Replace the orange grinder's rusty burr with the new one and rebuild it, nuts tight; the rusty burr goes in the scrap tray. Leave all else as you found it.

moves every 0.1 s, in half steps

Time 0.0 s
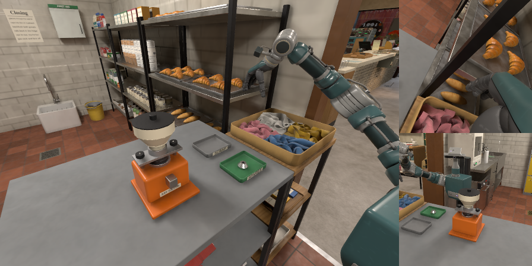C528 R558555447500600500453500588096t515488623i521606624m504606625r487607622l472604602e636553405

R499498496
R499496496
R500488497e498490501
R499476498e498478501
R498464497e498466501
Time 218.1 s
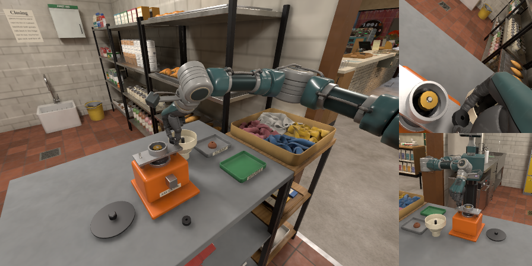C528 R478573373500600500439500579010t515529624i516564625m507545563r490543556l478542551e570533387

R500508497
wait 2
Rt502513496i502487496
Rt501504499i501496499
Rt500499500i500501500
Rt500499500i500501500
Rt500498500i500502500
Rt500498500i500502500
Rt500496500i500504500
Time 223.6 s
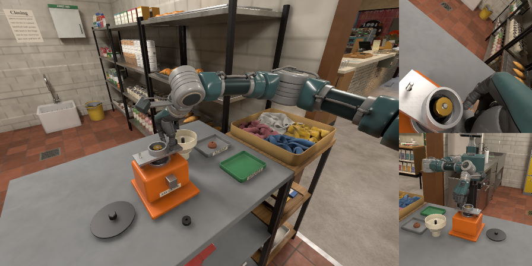C528 R475574368500600500439500579019t517524624i515571625m506544574r490540566l479539559e566534385

R542496510t499500500
R539498526t497499500
R545500527i499495499e539500524
R535500511i499490499e524496513
Ri499491499
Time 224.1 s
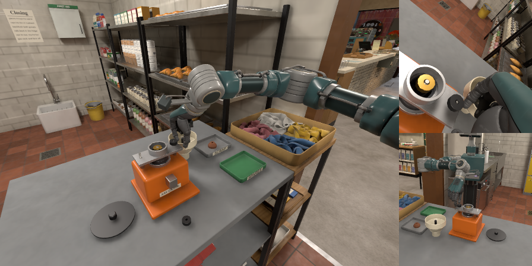C528 R485574373500600500439500579019t515524624i516571625m506544574r490540566l479539559e575534391

Ri499498500
Ri500501500
hold
hold
R501498499
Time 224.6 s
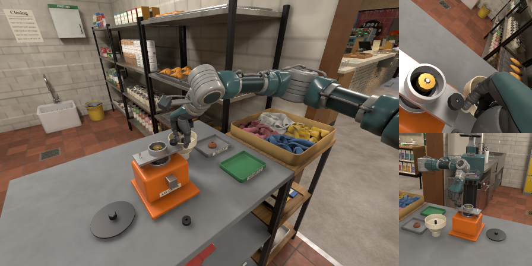C528 R485574372500600500439500579018t515524624i515570625m506544574r490540566l479539559e575534390

R501498499
hold
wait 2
R478500526
R458500549
R456500526
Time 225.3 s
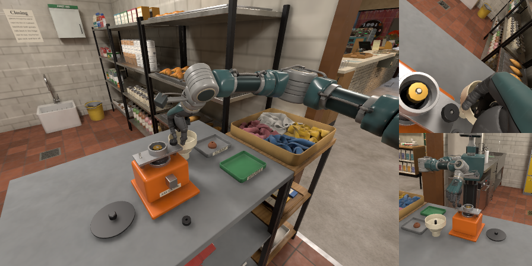C528 R481574378500600500439500579018t515524624i515570625m506544574r490540566l479539559e573534390

R465498486
R464498468
R463498464t507502501
R490498449t512506501e482494487
R524500441t514512500e506490503
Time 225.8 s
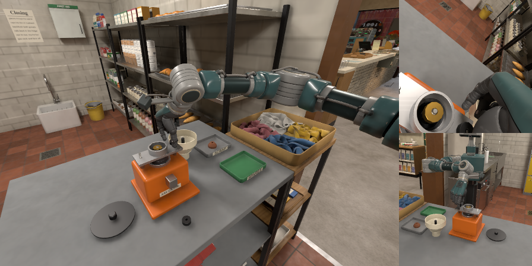C528 R474574372501600500438500579022t513520625i515570625m506544574r490540566l479539559e566534385

R545500471t504505499e525498518
R542498510t499501500
R539498526t497499500
R540500531
R512500541i499490499
